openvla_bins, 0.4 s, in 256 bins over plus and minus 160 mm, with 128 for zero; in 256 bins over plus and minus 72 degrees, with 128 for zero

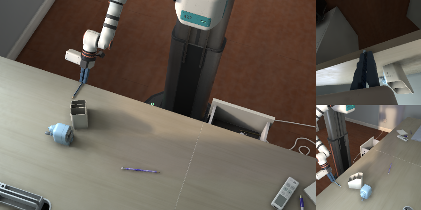R -335 -114 2044, -24 83 50, 92 37 -17, 6. Camera 1689, 7 -54 -84

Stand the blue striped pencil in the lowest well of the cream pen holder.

129 119 119 128 128 128 0
